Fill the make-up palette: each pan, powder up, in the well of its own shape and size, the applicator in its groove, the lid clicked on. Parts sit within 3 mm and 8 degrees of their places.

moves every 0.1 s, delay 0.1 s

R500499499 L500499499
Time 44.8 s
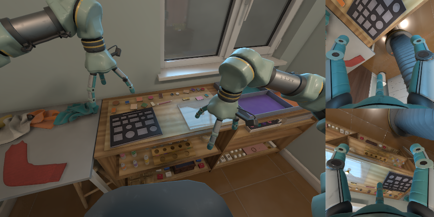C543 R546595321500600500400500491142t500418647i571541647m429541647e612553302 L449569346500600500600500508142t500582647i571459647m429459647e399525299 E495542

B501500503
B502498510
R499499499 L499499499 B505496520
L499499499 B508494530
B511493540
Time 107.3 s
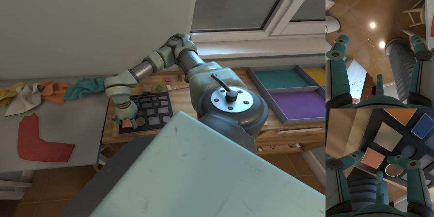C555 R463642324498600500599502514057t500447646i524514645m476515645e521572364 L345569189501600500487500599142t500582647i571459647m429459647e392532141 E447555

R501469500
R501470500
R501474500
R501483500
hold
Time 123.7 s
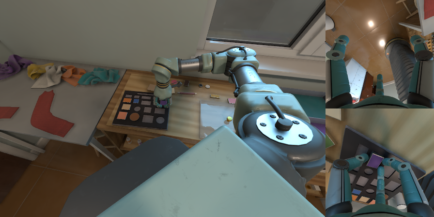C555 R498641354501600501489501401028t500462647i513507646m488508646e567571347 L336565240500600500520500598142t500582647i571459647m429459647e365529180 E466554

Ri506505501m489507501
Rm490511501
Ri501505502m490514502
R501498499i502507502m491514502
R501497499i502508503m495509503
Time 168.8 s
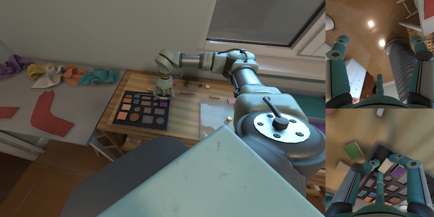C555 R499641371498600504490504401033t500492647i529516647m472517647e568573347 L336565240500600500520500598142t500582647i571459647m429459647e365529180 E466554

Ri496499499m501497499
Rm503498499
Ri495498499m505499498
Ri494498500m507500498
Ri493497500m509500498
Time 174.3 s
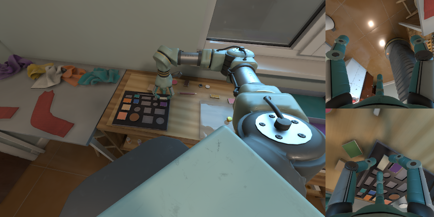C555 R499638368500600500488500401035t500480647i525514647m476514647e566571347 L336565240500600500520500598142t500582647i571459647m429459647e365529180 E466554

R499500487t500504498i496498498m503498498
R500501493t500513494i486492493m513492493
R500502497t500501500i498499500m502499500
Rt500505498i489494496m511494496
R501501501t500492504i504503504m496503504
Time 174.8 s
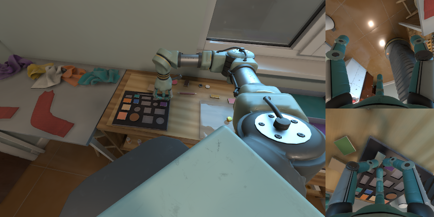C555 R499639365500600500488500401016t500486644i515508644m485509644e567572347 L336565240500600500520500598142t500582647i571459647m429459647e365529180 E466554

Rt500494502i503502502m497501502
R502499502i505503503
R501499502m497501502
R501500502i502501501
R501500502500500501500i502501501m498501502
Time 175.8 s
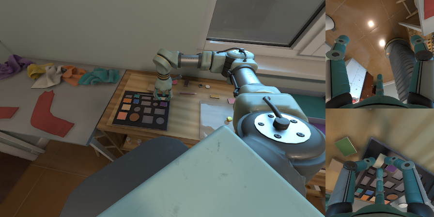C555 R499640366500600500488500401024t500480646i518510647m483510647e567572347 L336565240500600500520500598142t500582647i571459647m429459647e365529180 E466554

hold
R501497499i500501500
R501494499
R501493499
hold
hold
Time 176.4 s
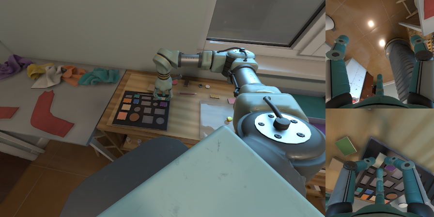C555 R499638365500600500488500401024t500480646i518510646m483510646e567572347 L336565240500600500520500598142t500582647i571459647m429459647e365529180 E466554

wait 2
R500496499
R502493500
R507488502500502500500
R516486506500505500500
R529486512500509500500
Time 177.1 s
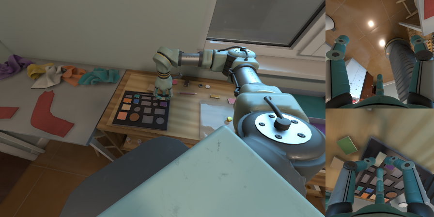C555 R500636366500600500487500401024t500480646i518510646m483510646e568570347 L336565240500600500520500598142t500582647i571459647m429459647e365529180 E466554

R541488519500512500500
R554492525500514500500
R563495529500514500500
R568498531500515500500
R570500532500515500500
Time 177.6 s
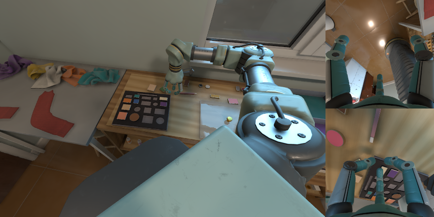C555 R518633374500600500471500404024t500480646i518510646m483510646e582566342 L336565240500600500520500598142t500582647i571459647m429459647e365529180 E466554

R570502532500515500500
R570504531500515500500
R566505530500515500500
R561506527500515500500
R551507523500515499500
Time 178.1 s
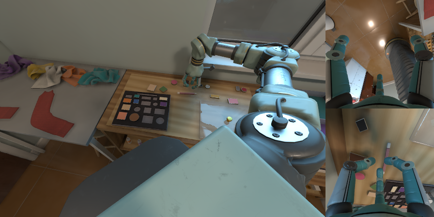C555 R545634387499600499452499413024t500480646i518510646m483510646e593564336 L336565240500600500520500598142t500582647i571459647m429459647e365529180 E466554

R541508518501514499500
R528508512501512499500
R518507507501509500500
R509504503
hold
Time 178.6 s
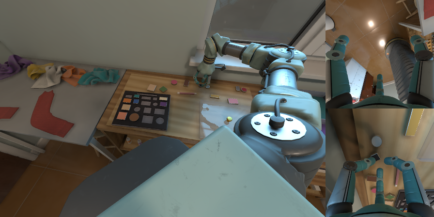C555 R558638394500600500437500422024t500480646i518510646m483510646e594565334 L336565240500600500520500598142t500582647i571459647m429459647e364529180 E466554

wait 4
R500499499
R499499499
hold
hold
hold
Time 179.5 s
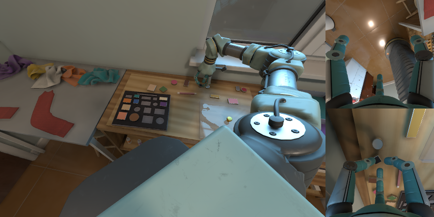C555 R559638394500600500437500423024t500480646i518510646m483510646e594565335 L336565240500600500520500598142t500582647i571459647m429459647e365529180 E466554

hold
R501500500t500495500i505502500m495503500
R501501501
R502504502500501500500i504502500
R501507501t500498500
R501510500
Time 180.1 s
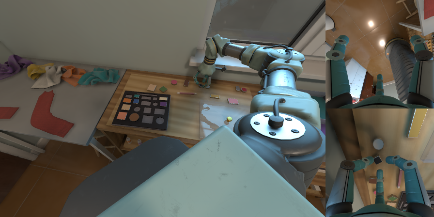C555 R559640395500600500436500423034t500475646i522512646m478513646e594565335 L336565240500600500520500598142t500582647i571459647m429459647e365529180 E466554

R501511500
R501510499
R500508499
R500505499
hold
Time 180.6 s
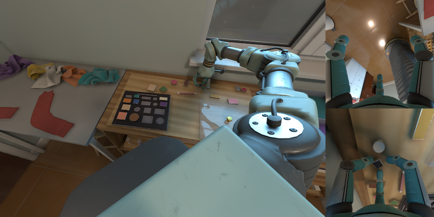C555 R559644395500600500436500423035t500474646i522512646m478513646e593567335 L336565240500600500520500598142t500582647i571459647m429459647e365529180 E466554

hold
hold
Rt500508500i491495500m507496500
Ri491495501
Rt500507500i491495501m506496500
Rt500504500i491495500m504497500
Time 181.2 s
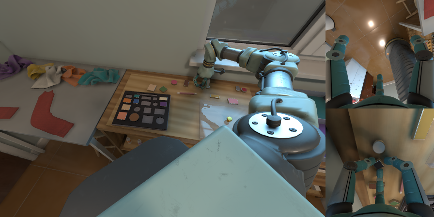C555 R559644395500600500436500423022t500480647i515508648m483511647e593567335 L336565240500600500520500598142t500582647i571459647m429459647e365529180 E466554

Rt500506499m506495499
Rt500507498m508493498
Rt500509497i494497497m510491496
Rt500510496i491496495m511490495
Rt500511495i489494493m512489493
Rt500512494i487493492m512488492
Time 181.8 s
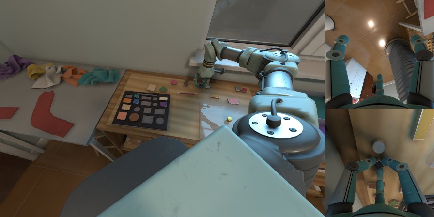C555 R559644395500600500436500423018t500482648i511506648m484510648e593567335 L336565240500600500520500598142t500582647i571459647m429459647e365529180 E466554

hold
hold
Rt500502499i497498499m503498498
Rt500503499i496497499m505497497
R499496499t500504498i495496498m507496495
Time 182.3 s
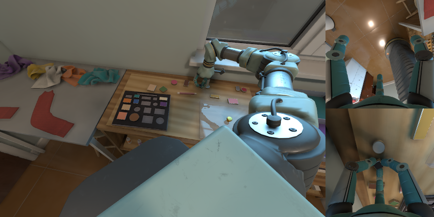C555 R559644395500600500436500423018t500481647i510506647m483510648e593567335 L336565240500600500520500598142t500582647i571459647m429459647e365529180 E466554

R498490498t500506497i493495497m509495494
R492482496500501500500t500508497i492495496m510493494
R482475492500503499500t500510496i493496496m509491495
R467472486500506499500
R450472479500509500500
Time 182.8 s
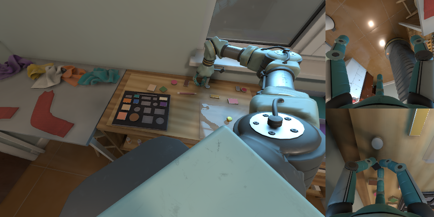C555 R556639394500600500435500424013t500481647i506503646m486511645e593565335 L336565240500600500520500598142t500582647i571459647m429459647e365529180 E466554

R437476474500511500500
R427481471500512500500
R423486469500513500500
R420491468500513500500
R420496468500513500500
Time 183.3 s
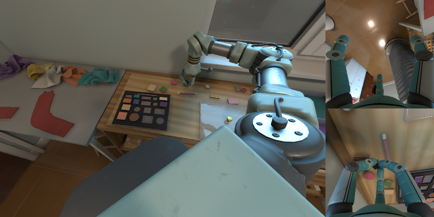C555 R529631384501600500424501435010t500483646i504503645m486510646e583567341 L336565240500600500520500598142t500582647i571459647m429459647e365529180 E466554

R420500468500513500500
R423505469500513500500
R427508470500513501500
R437512474500512501500
R450516479499512501500
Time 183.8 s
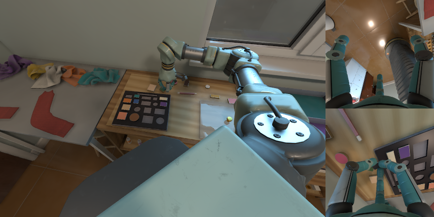C555 R498632371501600500413501450010t500483646i504503645m486510646e563574348 L336565240500600500520500598142t500582647i571459647m429459647e365529180 E466554

R465517485500511500500
R479515490500509500500
R490510495
R497506498
R500502499500501501500
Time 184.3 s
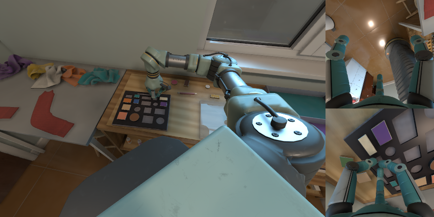C555 R486638366501600500408501461010t500483646i504503645m486510646e554579348 L336565240500600500520500598142t500582647i571459647m429459647e365529180 E466554

hold
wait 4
R502499500
hold
hold
R503500497502499501500
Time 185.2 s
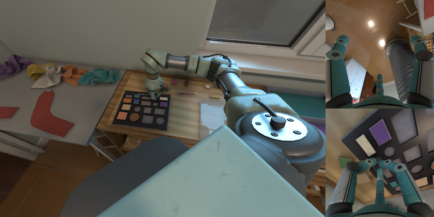C555 R486639366500600500408500462010t500483646i504503645m486510646e555579348 L336565240500600500520500598142t500582647i571459647m429459647e365529180 E466554

R503501495504498502500
R503502495
R502503496
R502503498
R501503499
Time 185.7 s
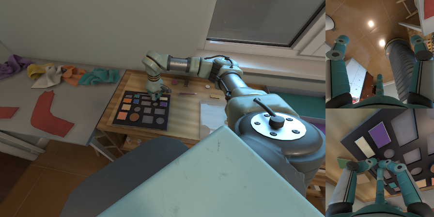C555 R487640365499600503408500460009t500484646i503502644m486510646e557580347 L336565240500600500520500598142t500582647i571459647m429459647e365529180 E466554

R501503500
Rt500498501i511506505m499497501
R501503500t500496502i517510507m498496502
Rt500496502i518510507m497495502
Ri505503502m496494502
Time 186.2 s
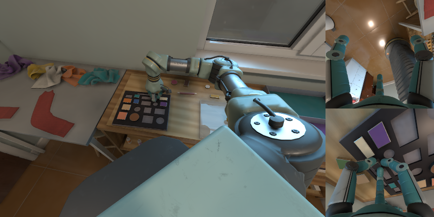C555 R486640365498600504408500460020t500480648i516509649m486509647e556581347 L336565240500600500520500598142t500582647i571459647m429459647e365529180 E466554

Rt500501499i495497498m495494501
Rt500505498i487493495m494495501
hold
Rt500501500i498499499m500500499
R503502500t500498501i508504503m501499500
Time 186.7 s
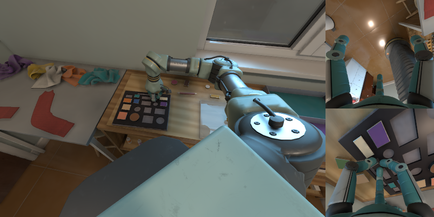C555 R486640365498600504408500460013t500482647i506504646m485509647e557581347 L336565240500600500520500598142t500582647i571459647m429459647e365529180 E466554

R503500500t500496501i511506504m499500500
R503497500t500495500i509505502m497500500
R503494500t500495500i507504501m496501501
R502489500t500493499i510506499m493503500
R501488499t500495499i506504498m495503500
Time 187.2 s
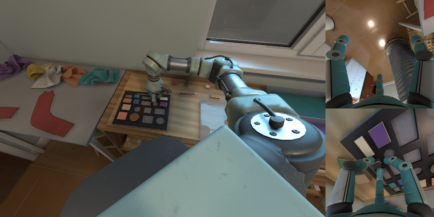C555 R487639365498600503408500460029t500475647i519511649m482510647e557580347 L336565240500600500520500598142t500582647i571459647m429459647e365529180 E466554

R501491499t500498499i503502498
Rt500503500i499500499
hold
Ri499499500
hold
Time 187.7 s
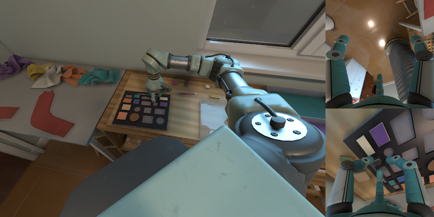C555 R487637365499600503408500460033t500475647i521512647m479512647e557579348 L336565240500600500520500598142t500582647i571459647m429459647e365529180 E466554

R502499500500498500500t500505500i496497500m504498500
R503497503500492500500t500509500i492496500m508495500
R506496507500485500500t500509496i488493495m511494495
R507496511500479500500t500503500i497498500m502498500
R509497513500476500500t500502499i497498499m502499499
R509499513500475500500t500512495i485492492m514492493
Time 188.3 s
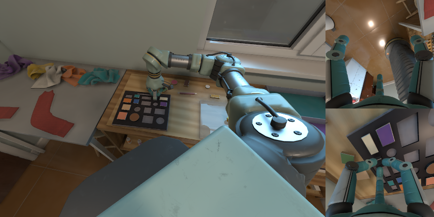C555 R488637368498600503416500446015t500484646i513507645m487508645e558577348 L336565240500600500520500598142t500582647i571459647m429459647e365529180 E466554

R509499512500476500500t500502501i499499501m501500501
R507499510500481500500t500504499i494497498m505497498
R505499507500487500500t500511494i485491490m515492490
R503501503500493500500t500502499i498499499m502499499
R502502501t500507497i491495494m509495495
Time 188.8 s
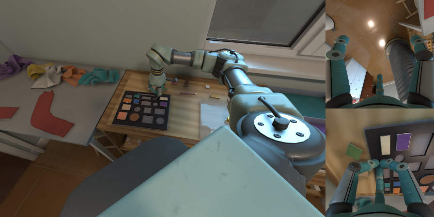C555 R491637372498600502434500425000t500492643i505502643m494503642e559574348 L336565240500600500520500598142t500582647i571459647m429459647e365529180 E466554

R501504500500499499500t500497502i502502502m497502503
R501504499t500496503i506504504m495503504
R499503498i506504503
R498502497499500500500
R497501497
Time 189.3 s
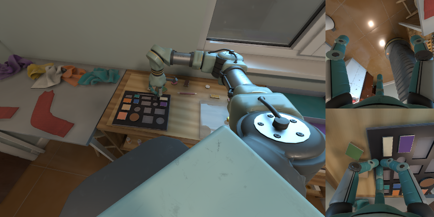C555 R491638372499600502435501424009t500488647i511506646m489506646e558575348 L336565240500600500520500598142t500582647i571459647m429459647e365529180 E466554

R497500496t500499500
R497499496
R497499496
R498500497500500499500
R498500498
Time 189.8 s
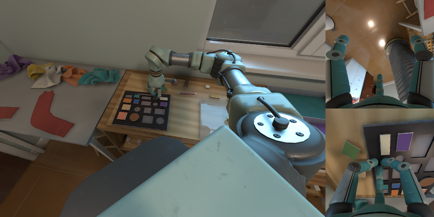C555 R489639371499600501435500424011t500487647i512507646m488506647e557575348 L336565240500600500520500598142t500582647i571459647m429459647e365529180 E466554

hold
R500500499
Rm500501500
R502501500
R502501500
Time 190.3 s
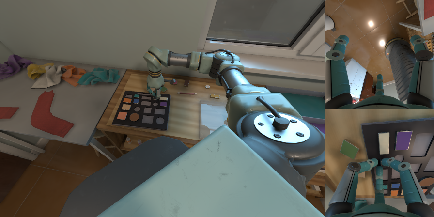C555 R489639370500600501435501424011t500487647i512507646m488506647e556576348 L336565240500600500520500598142t500582647i571459647m429459647e365529180 E466554

R502502501499500500500i500500501
hold
R502500500i500500501m501502500
R502495500
R503491500
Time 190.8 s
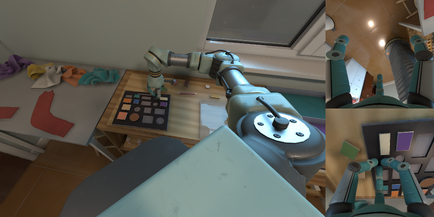C555 R489640371500600500435500424011t500487647i511506647m488506647e556576349 L336565240500600500520500598142t500582647i571459647m429459647e365529180 E466554

hold
R502493500
Rm500499500
hold
hold
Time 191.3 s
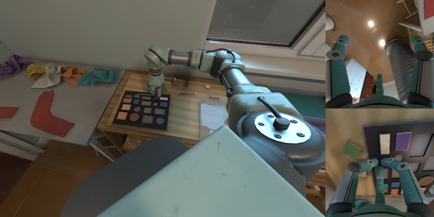C555 R489637371500600500435500424011t500487647i512507647m489507647e557574349 L336565240500600500520500598142t500582647i571459647m429459647e365529180 E466554

R501499500
R501498500
R501495500
R506492499500499500500
R514488499500498500500
R528487499500495500500
R543488500500492500500
